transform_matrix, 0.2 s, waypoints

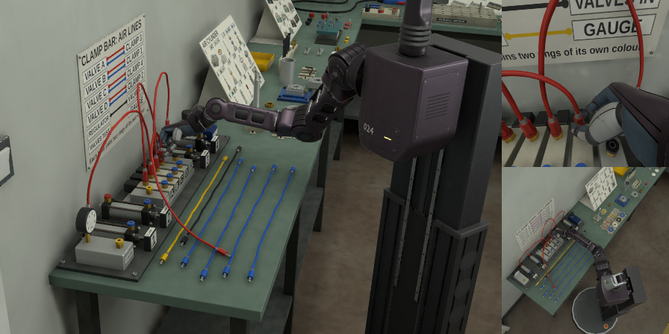R 365 -594 91, 64 28 -72, 40 -91 1, 6, tips 16 26 104, 13 53 106, 6 38 52, -9 36 47, -17 32 45. Base. Camera 1131 990 924, -50 -74 -45, -84 55 3
matrix: 0.653 0.404 0.641 0.365 0.295 -0.915 0.276 -0.594 0.698 0.009 -0.716 0.091; gripper: 0.006; thumb: 0.016 0.026 0.104; index: 0.013 0.053 0.106; middle: 0.006 0.038 0.052; ring: -0.009 0.036 0.047; little: -0.017 0.032 0.045
base: 0.000 0.000 0.000

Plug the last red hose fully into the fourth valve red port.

matrix: 0.728 0.405 0.554 0.367 0.326 -0.914 0.240 -0.595 0.604 0.006 -0.797 0.101; gripper: 0.008; little: -0.016 0.032 0.046
